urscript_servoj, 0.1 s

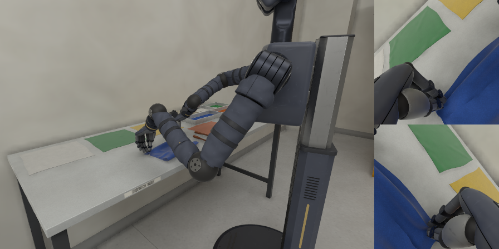R joints 77 32 -103 108 34 -68 87, 526 -68 824, 0 0 -100, 100 10 0, 0, tips 15 39 125, 20 51 126, 4 48 125, -13 47 122, -28 49 109. L joints 25 20 -27 102 25 -78 9, 560 125 823, 0 0 -100, -92 39 0, 0, tips 13 -46 124, 22 -50 126, 4 -47 126, -13 -47 122, -28 -49 109. Torso joints 679. Base. Camera 32 875 1211, 39 -87 -29, -91 -41 0
servoj([1.3367, 0.5555, -1.8024, 1.8800, 0.5935, -1.1886, 1.5153]) # right
rq_move(255) # right
set_thumb([0.015, 0.039, 0.125]) # right
set_index([0.020, 0.051, 0.126]) # right
set_middle([0.004, 0.048, 0.125]) # right
set_ring([-0.013, 0.047, 0.122]) # right
set_little([-0.028, 0.049, 0.109]) # right
servoj([0.4425, 0.3439, -0.4733, 1.7875, 0.4338, -1.3645, 0.1655]) # left
rq_move(255) # left
set_thumb([0.013, -0.046, 0.124]) # left
set_index([0.022, -0.050, 0.126]) # left
set_middle([0.004, -0.047, 0.126]) # left
set_ring([-0.013, -0.047, 0.122]) # left
set_little([-0.028, -0.049, 0.109]) # left
set_torso([0.679])
set_base([0.000, 0.000, 0.0000])

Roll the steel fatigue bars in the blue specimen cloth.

servoj([1.3507, 0.5600, -1.7917, 1.8901, 0.6129, -1.1990, 1.5045]) # right
rq_move(253) # right
set_thumb([0.017, 0.060, 0.117]) # right
set_index([0.020, 0.040, 0.121]) # right
set_middle([0.005, 0.043, 0.123]) # right
set_little([-0.028, 0.050, 0.109]) # right
servoj([0.4591, 0.3406, -0.4712, 1.7956, 0.4396, -1.3885, 0.1696]) # left
set_thumb([0.017, -0.064, 0.117]) # left
set_index([0.020, -0.037, 0.121]) # left
set_middle([0.004, -0.043, 0.124]) # left
set_ring([-0.013, -0.048, 0.122]) # left
set_little([-0.028, -0.048, 0.109]) # left
